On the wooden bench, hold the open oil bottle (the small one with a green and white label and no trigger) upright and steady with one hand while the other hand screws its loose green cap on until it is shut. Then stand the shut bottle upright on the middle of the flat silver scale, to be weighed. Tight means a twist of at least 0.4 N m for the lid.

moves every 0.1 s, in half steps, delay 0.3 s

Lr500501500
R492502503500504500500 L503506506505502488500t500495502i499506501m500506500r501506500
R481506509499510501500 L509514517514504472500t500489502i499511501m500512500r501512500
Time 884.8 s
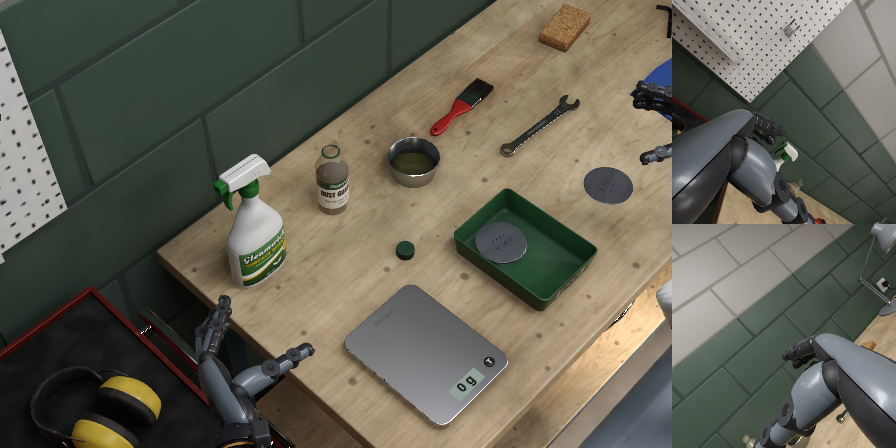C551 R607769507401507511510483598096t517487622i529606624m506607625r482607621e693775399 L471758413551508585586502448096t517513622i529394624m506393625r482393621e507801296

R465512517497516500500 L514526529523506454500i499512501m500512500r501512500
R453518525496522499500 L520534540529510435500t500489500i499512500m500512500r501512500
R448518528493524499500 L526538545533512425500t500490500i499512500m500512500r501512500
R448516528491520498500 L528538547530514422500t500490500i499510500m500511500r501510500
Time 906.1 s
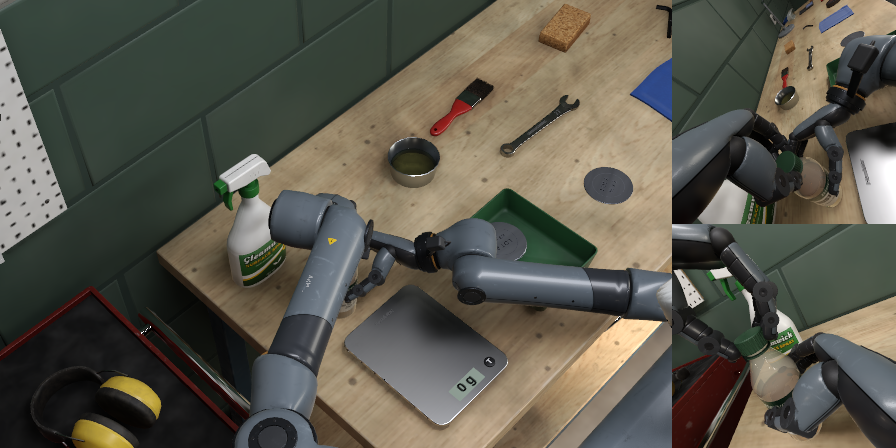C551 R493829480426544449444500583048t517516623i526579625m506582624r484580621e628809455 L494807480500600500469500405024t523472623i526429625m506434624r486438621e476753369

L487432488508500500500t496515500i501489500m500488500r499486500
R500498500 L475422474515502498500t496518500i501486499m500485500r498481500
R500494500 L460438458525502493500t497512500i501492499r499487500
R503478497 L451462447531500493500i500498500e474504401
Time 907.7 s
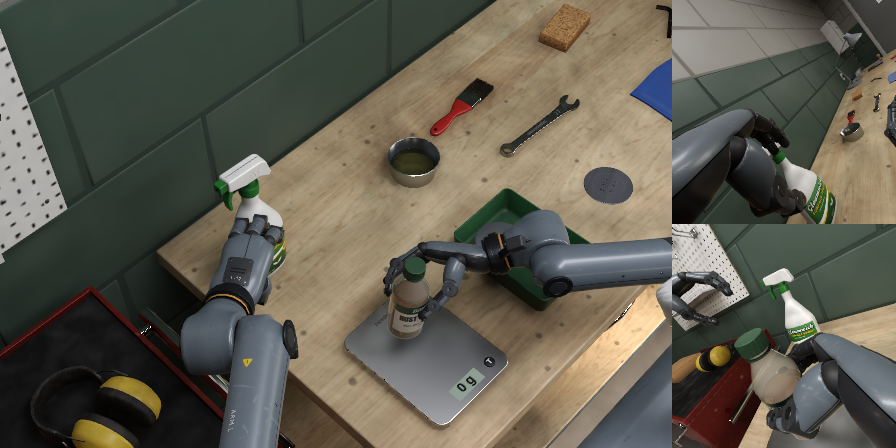C551 R522817460439544434426499567048t514516623i526579625m506582625r484582621e658789463 L469782455510582556485557419060t517492623i527416625m506415624r484415621e471753321

R501510499i499478495r499494499
R501512499i499478495r499494499
R500510500i499478495r499494499
R500508500r499494500
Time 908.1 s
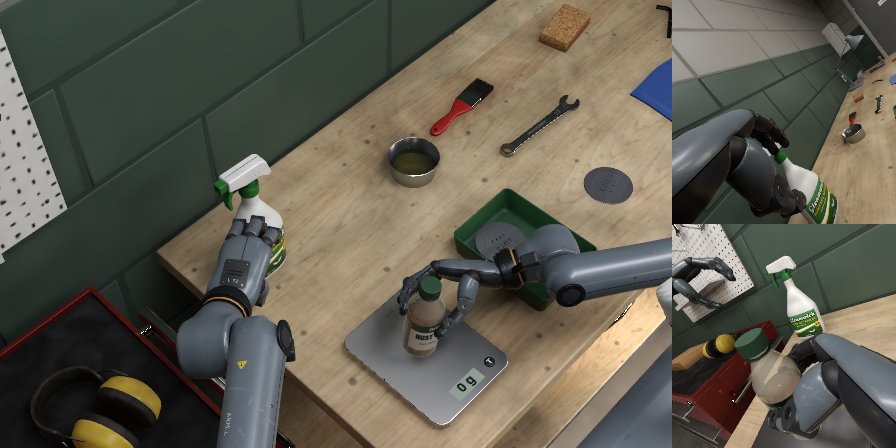C551 R526823458441544432424499565048t515516623i526579625m506582625r484582621e660785464 L468782455510582557485558420060t517492623i527416625m506415624r484415621e471753321

R501506501i499477495r499494500
Ri499477495r499494500
Ri499477495r499494499
R503504500499500499500i499477495r499494499
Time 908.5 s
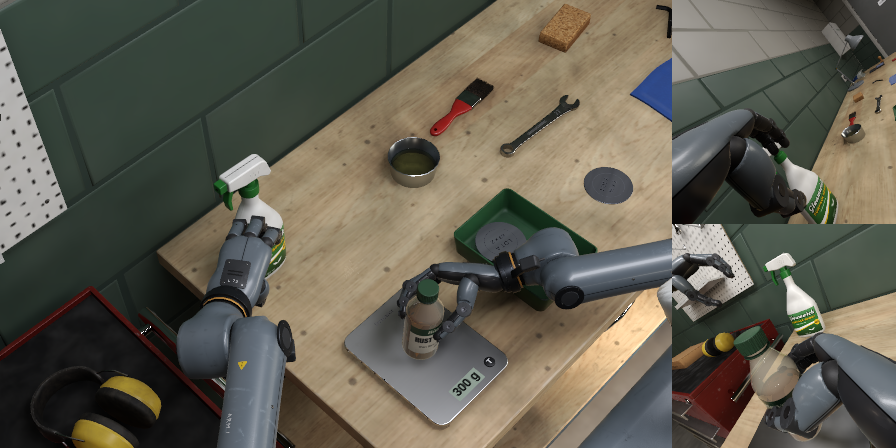C551 R525825457441544432424498565048t517516623i526579625m506582625r484581621e659786464 L468782455510582557485558420060t517492623i527416625m506415624r484415621e471753321

Ri499477495r499494499
Ri499477495r499494499
Ri499477495r499495500
Ri499477495r499495500
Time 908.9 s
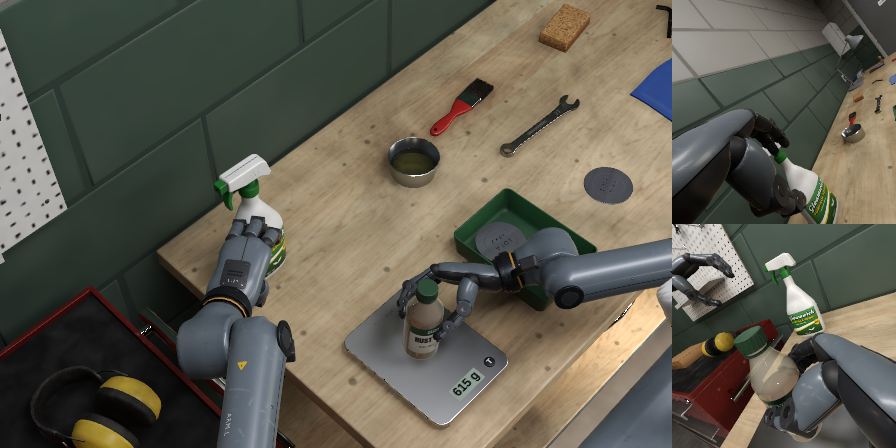C551 R526825457442544432424499564048t518516623i526579625m506582625r484580621e659785464 L468782455510582557485558420060t517492623i527416625m506415624r484415621e471753321

Rt503540487i499477495r499495500 L500500500
Ri499477495r499494499
Ri499477495r499494499
hold
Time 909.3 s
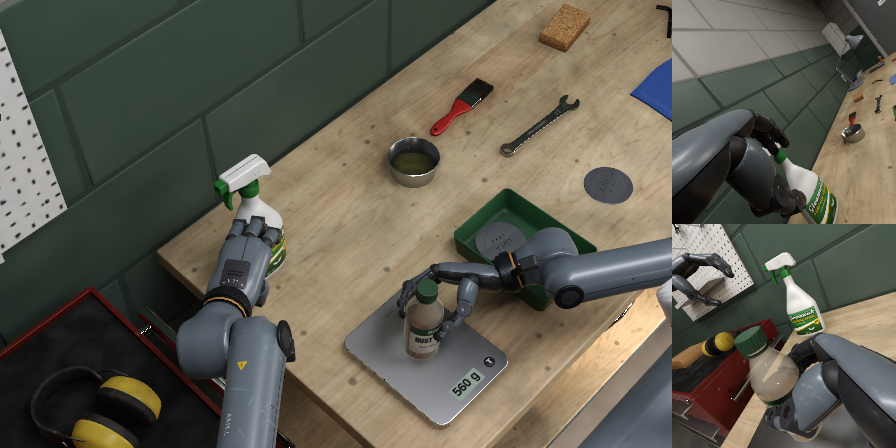C551 R526825457442544432424499564048t518516623i526579625m506582624r484580621e659785464 L468782455510582557485558420060t517492623i527416625m506415624r484415621e471753321

Ri499477495r499494499
R500500500500500500500i499477495r499494500
Ri499477495r499495500
Ri499477495r499495500
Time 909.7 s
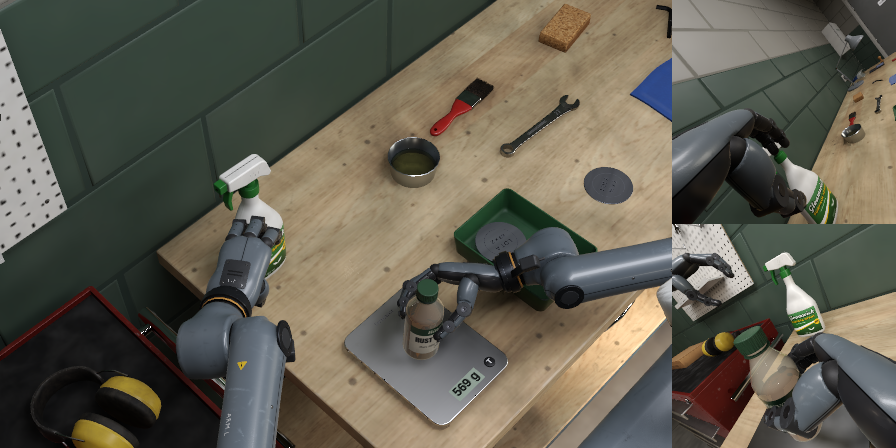C551 R526825457442544432424499564048t518516623i526579625m506582624r484580621e659785464 L468782455510582557485558420060t517492623i527416625m506415624r484415621e471753321

Ri499477495r499494499
R500500500
hold
Ri499477495r499494499
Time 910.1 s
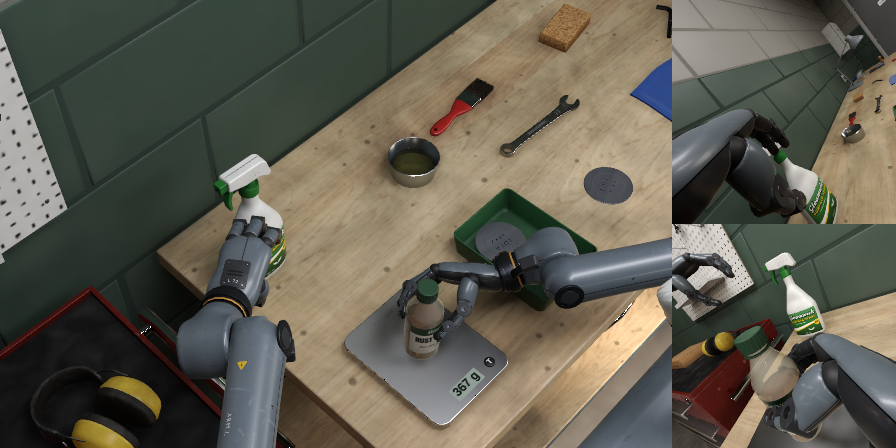C551 R526825457442544432423499564048t517516623i526579625m506582625r484580621e659785464 L468782455510582557485558420060t517492623i527416625m506415624r484415621e471753321

Rt503540487i499477495r499494499
Ri499477495r499494499
Rt501525495i499486498m500492499r499497500
R500504500500502500500t500504500i500498500m500499500r500499500
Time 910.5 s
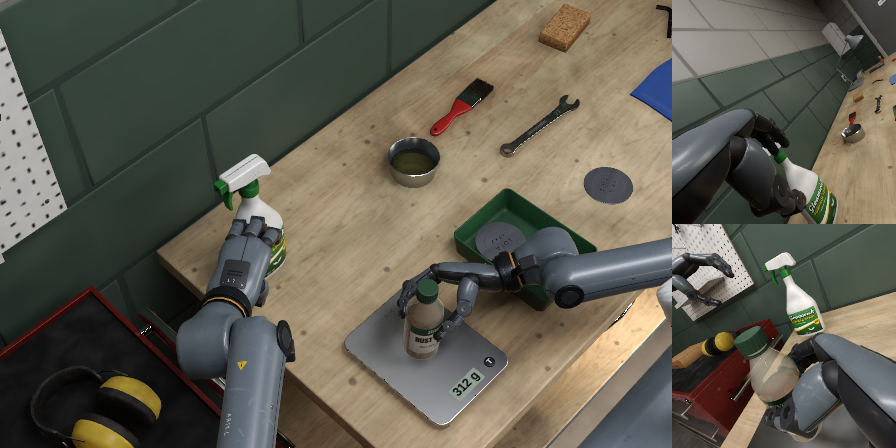C551 R526825457442544432423499564048t517516623i526579625m506582624r484580621e659785464 L468782455510582557485558420060t517492623i527416625m506415624r484415621e471753321

R501506501t500499500i500501500m500501500r500501500
R503506500499502499500t500499500i500501500m500502500r500502500
R503504500499502499500t500499500i500502500m500502500r500503500
R501502499500504500500t500498500i500502500m500502500r500503500 L500500500
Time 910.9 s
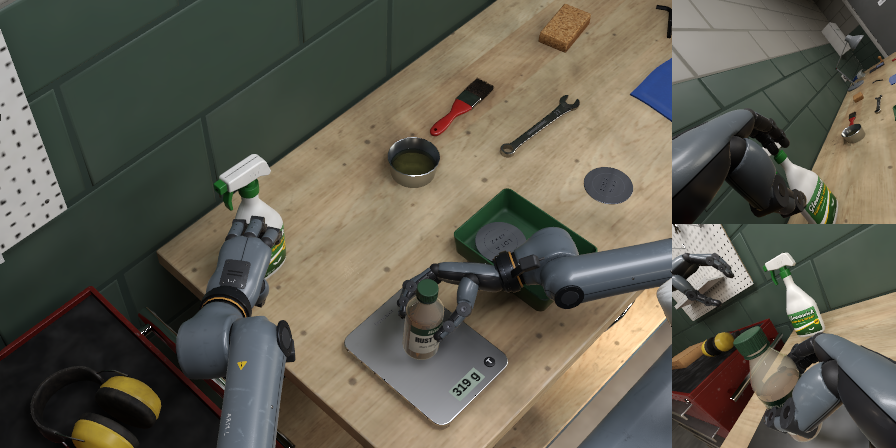C551 R525825457441544432424499565051t518514624i527580625m506582625r484580621e659786463 L468782455510582557485558420060t517492623i527416625m506415624r484415621e471753321

Rt499491499i501507500m500507500r499507500
R500500500500502500500t499488500i501512500m500512500r499511500
R500500500500502500500t499485500i501515500m500515500r499513500
R500500500500502500500t500486500i501512500m500516500r499513500 L500500500
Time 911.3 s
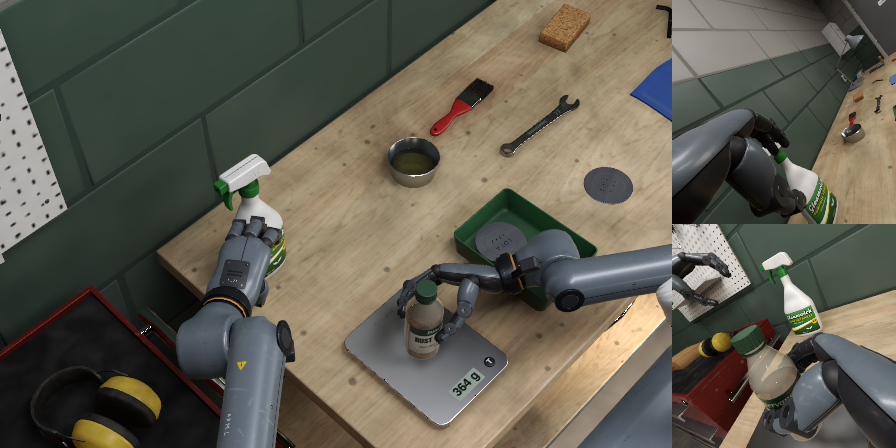C551 R526826457440544433425499567056t518512624i527583625m506585625r484584621e660789460 L468783455511582557485558420060t517492623i527416625m506415624r484415621e471753321

R503498503500502500500t500486498i501509499r499513500
R512496511i501507499
R522490520
R533482532
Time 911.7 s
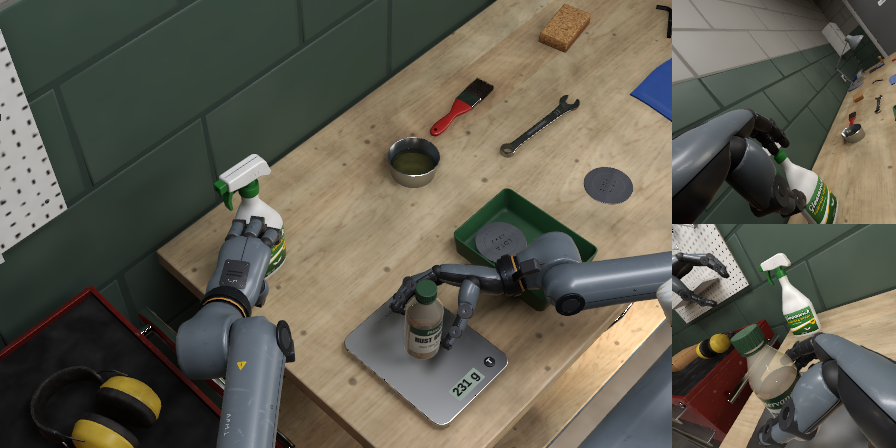C551 R526826458439544434426499567092t517493624i528600625m506604625r483600621e661790459 L468782455510582557485558420060t517492623i527416625m506415624r484415621e471753321

R539478538500498500500
R536472538
R534470539
R533468538500500500500
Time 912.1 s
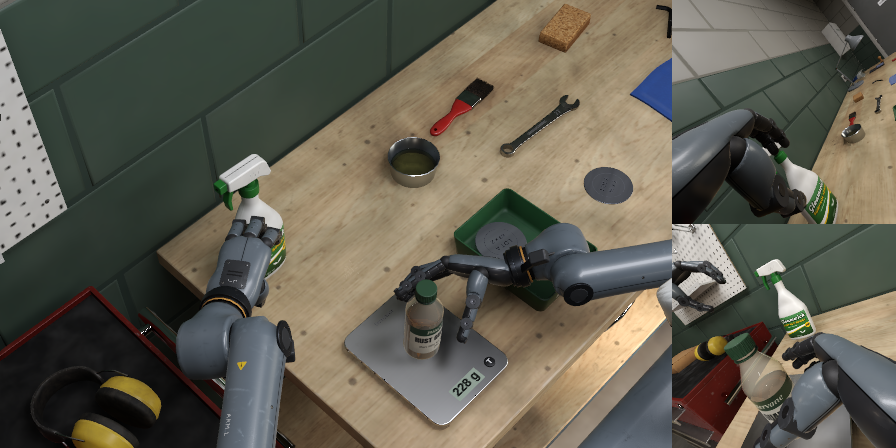C551 R530824462439544434427499568096t517487622i529606624m506607625r482607621e663781463 L468782455510582557485558420060t517492623i527416625m506415624r484415621e471753321

R536458535
R535452529
R528458523
R516470515
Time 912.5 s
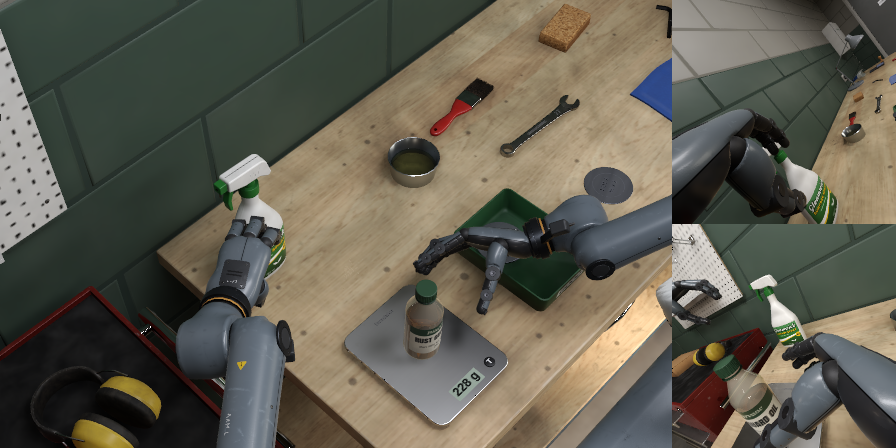C551 R538817471439544435427499568096t517487622i529606624m506607625r482607621e661752474 L468783455510582557485558420060t517492623i527416625m506415624r484415621e471753321

R505486507
R499496501
hold
hold
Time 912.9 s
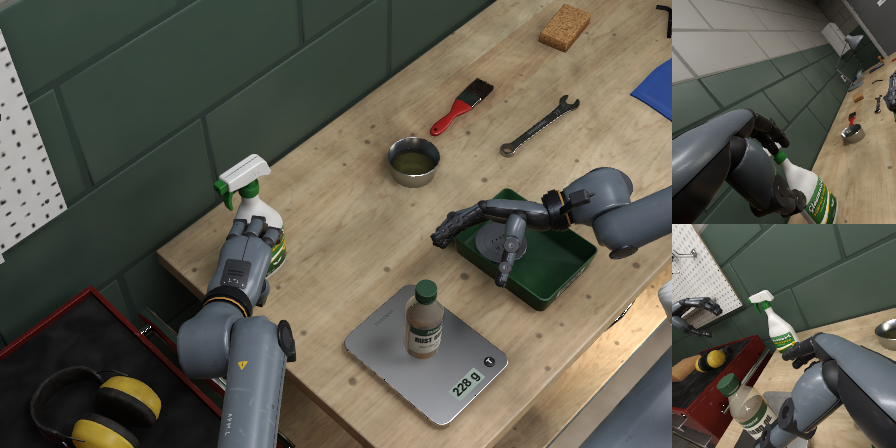C551 R544808477439544435427499568096t517487622i529606624m506607625r482607621e663741472 L469782455510582557485558420060t517492623i527416625m506415624r484415621e471753321

hold
hold
hold
hold
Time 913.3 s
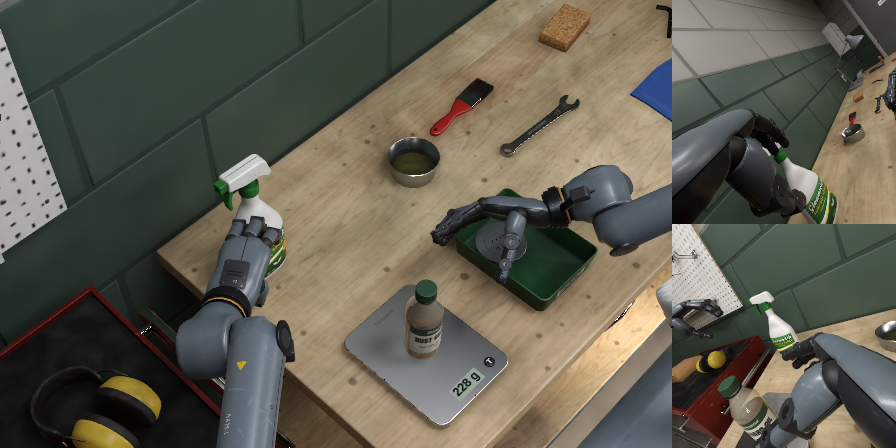C551 R544808477439544434427499568096t517487622i529606624m506607625r482607621e663741472 L468782455510582557485558420060t517492623i527416625m506415624r484415621e471753321

hold
hold
hold
hold
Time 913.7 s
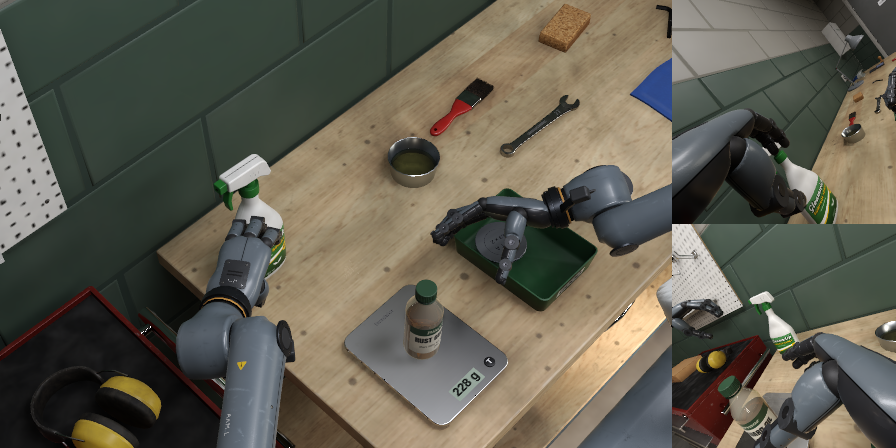C551 R544808477439544434427499568096t517487622i529606624m506607625r482607621e663741472 L468782455510582557485558420060t517492623i527416625m506415624r484415621e471753321

hold
hold
hold
hold
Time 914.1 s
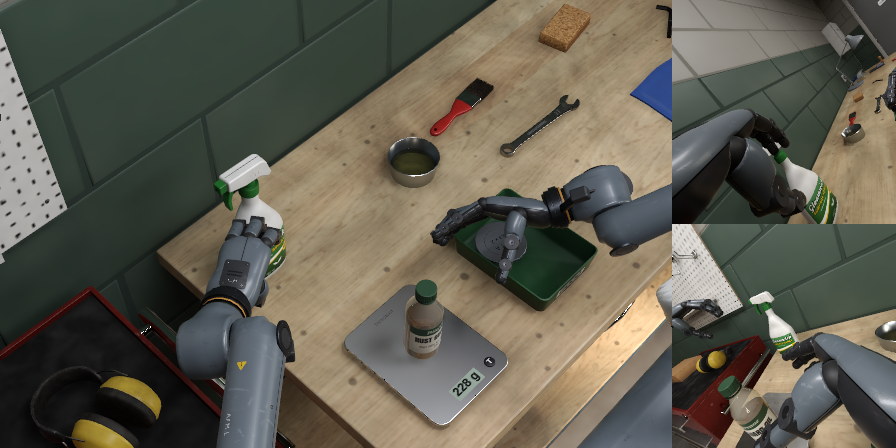C551 R544808477439544434427499568096t517487622i529606624m506607625r482607621e663741472 L468782455510582557485558420060t517492623i527416625m506415624r484415621e471753321

done
